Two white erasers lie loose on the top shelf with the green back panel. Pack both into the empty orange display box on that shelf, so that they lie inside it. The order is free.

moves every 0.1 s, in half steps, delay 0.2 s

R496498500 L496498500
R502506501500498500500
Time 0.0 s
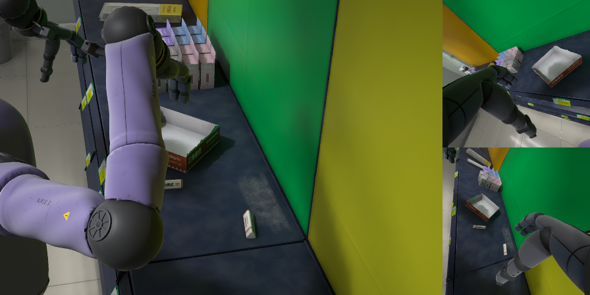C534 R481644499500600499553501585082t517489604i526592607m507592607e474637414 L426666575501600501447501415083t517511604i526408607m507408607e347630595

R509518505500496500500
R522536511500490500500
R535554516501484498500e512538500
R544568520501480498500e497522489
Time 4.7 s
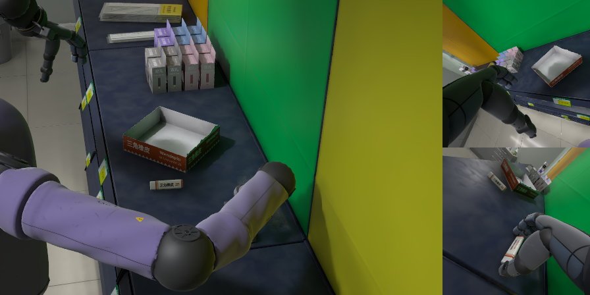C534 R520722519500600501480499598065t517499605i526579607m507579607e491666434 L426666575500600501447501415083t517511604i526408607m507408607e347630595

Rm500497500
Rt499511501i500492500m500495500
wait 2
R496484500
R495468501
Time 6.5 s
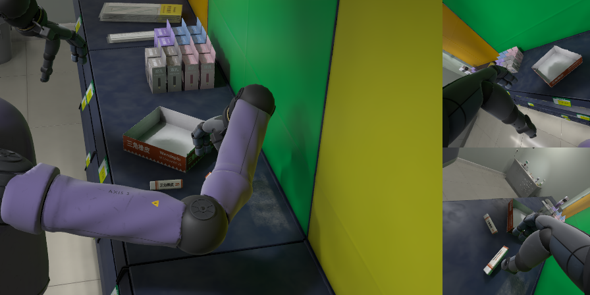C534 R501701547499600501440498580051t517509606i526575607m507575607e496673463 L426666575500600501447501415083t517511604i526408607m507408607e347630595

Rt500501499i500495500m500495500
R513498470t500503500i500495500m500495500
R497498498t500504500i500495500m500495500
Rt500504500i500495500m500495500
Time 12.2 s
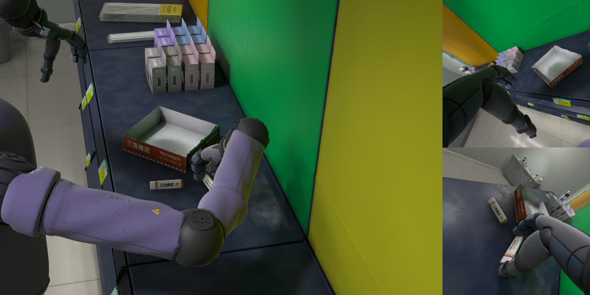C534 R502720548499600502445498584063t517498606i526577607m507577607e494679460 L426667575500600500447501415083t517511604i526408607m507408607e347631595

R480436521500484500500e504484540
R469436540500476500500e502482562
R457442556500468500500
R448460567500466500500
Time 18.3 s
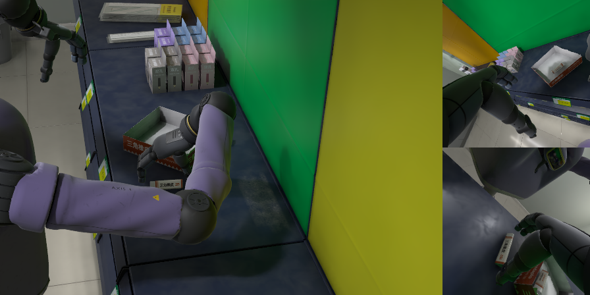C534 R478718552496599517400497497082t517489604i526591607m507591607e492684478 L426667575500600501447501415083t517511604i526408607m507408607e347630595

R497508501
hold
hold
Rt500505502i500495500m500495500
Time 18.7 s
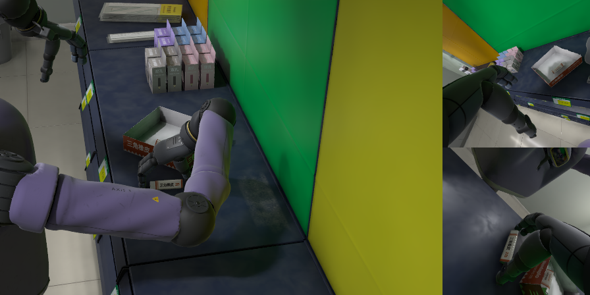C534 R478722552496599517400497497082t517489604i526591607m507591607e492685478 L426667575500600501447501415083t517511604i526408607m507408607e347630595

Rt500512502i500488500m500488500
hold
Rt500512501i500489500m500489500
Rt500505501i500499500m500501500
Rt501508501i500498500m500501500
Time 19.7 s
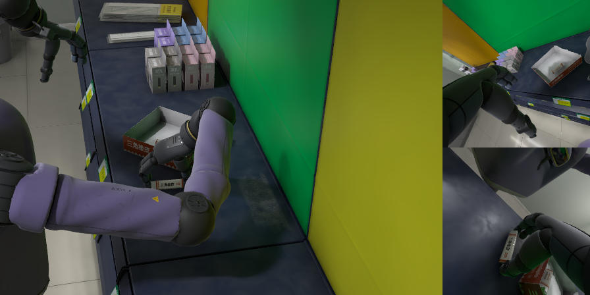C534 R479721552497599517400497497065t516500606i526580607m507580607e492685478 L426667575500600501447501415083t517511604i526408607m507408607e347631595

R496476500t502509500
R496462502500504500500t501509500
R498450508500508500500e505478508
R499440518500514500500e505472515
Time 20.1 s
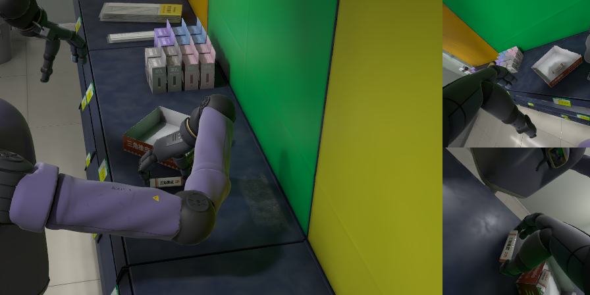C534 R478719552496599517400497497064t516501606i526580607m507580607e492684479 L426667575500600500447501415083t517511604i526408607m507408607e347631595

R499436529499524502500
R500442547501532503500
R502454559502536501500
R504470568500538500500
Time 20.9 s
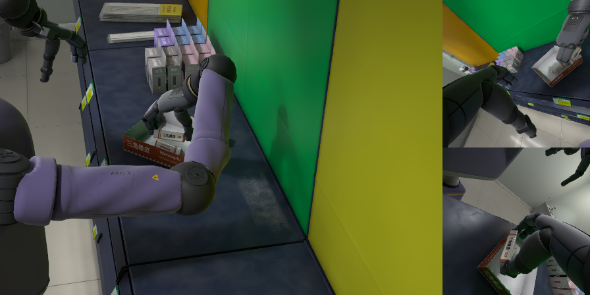C534 R480701571502599517407496536063t516501606i526580607m507580607e491677489 L426667575500600501447501415083t517511604i526408607m507408607e347630595

R503510569501528498500
R502510555501520498500
R501510540503512499500
R499514525
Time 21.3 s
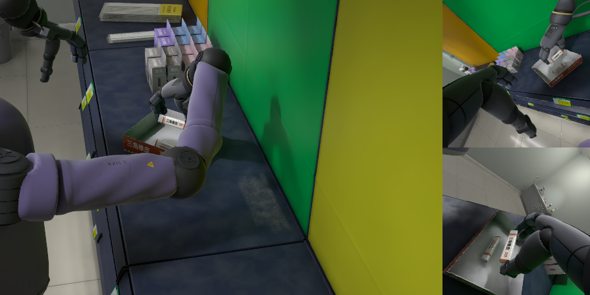C534 R482703585506599515417496555063t516501606i526580607m507580607e487676500 L426667575500600501447501415083t517511604i526408607m507408607e347630595

R497512512
R497506505
hold
R497498498
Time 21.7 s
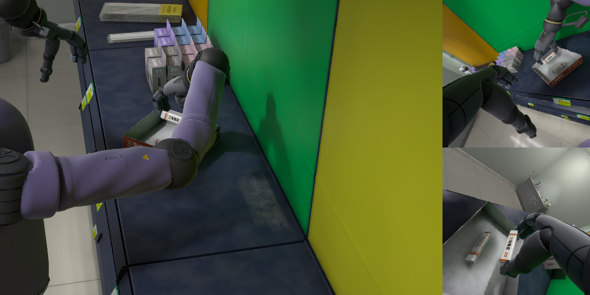C534 R482707594507598516421496561063t516501606i526580607m507580607e483676505 L425667575500600501447501415083t517511604i526408607m507408607e347630595

hold
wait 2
R497510498
R497524498498500499500
R498536496
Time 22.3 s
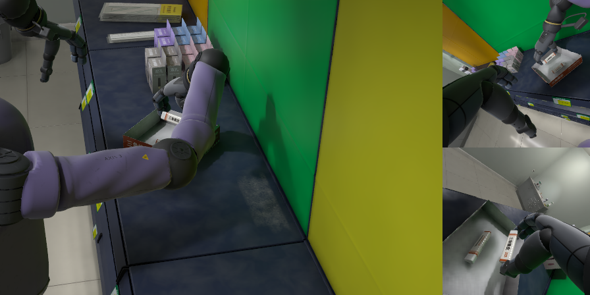C534 R482707594507598516421496561063t516501606i526580607m507580607e483677506 L425667575500600501447501415083t517511604i526408607m507408607e347630595

R497540498e496512500
R497540498
R498530499t501507501i500495500
R497520498t500502500i500498500m500499500
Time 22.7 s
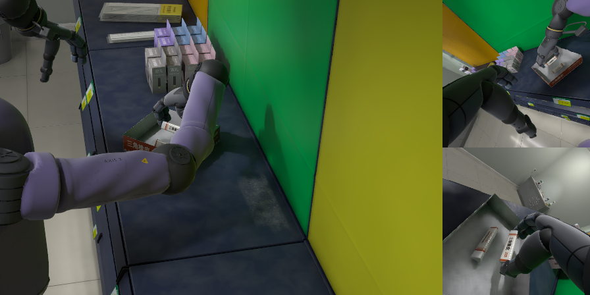C534 R482714594507599515421496561063t516501606i526580607m507580607e483679505 L425667575500600501447501415083t517511604i526408607m507408607e347630595

R497510498t500499500i500501500m500501500
R497502498t500497500i500504500m500504500
Rt500495500i500506500m500506500
Rt501492499i500508500m500506500
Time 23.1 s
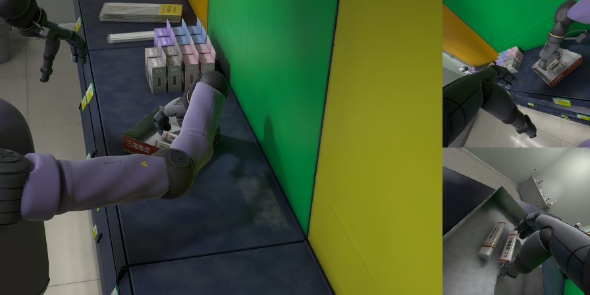C534 R483720594507599515421496561065t516500606i526581607m507581607e482682505 L425667575500600501447501415083t517511604i526408607m507408607e347630595

Rt501494500i500505500m500505500
R497498498
hold
hold
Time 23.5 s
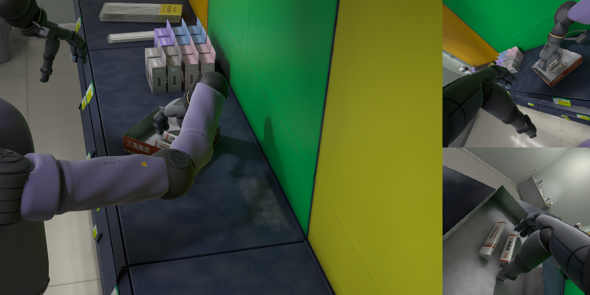C534 R483721594507599515421496561080t517492605i526588607m507588607e482682505 L425667575500600501447501415083t517511604i526408607m507408607e347630595

hold
R497482498
R495464497
R492442490
R488426481
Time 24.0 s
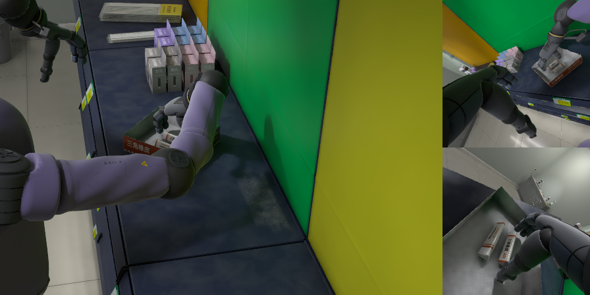C534 R482718594507598516421496561081t517492605i526588607m507588607e482681505 L426667575500600501447501415083t517511604i526408607m507408607e347630595

R484414469
R476414458t500497499i500504500m500504500
R470418445e527472458
R466428436
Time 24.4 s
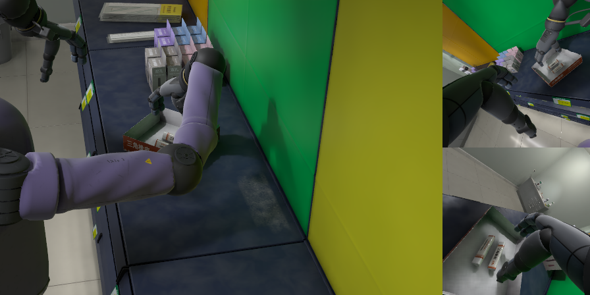C534 R480703589508598516421496562081t517492605i526588607m507588607e486677501 L425667575500600500447501415083t517511604i526408607m507408607e347630595

R466442436
R468456444
R475468460
R483480474
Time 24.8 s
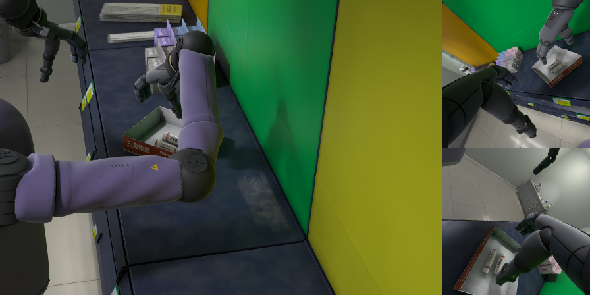C534 R475690578508598516421496562082t517489604i526592607m507592607e491672491 L425666575500600501447501415083t517511604i526408607m507408607e347630595

R489490487
hold
hold
hold
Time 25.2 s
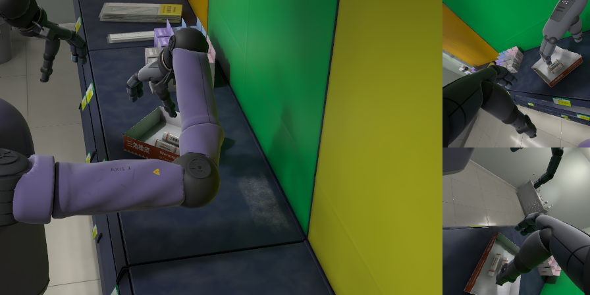C534 R471686572508598516421496562082t517489604i526592607m507592607e493671486 L426667575500600501447501415083t517511604i526408607m507408607e347630595

hold
R497496498
hold
hold
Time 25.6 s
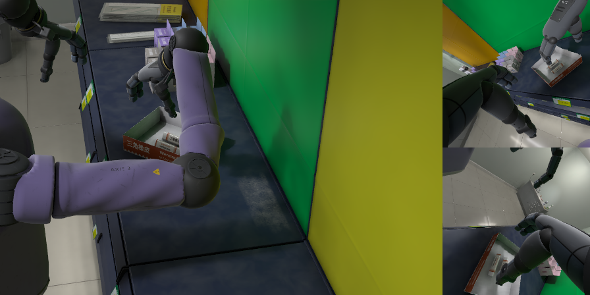C534 R471686572507599515421496562082t517489604i526592607m507592607e493671486 L426667575500600501447501415083t517511604i526408607m507408607e347630595

hold
hold
hold
hold
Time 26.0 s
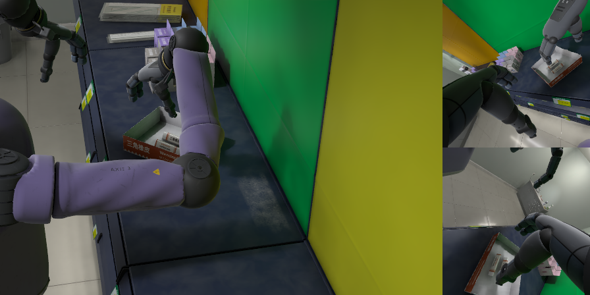C534 R471686572507599515421496562082t517489604i526592607m507592607e493671486 L426667575500600501447501415083t517511604i526408607m507408607e347630595

done
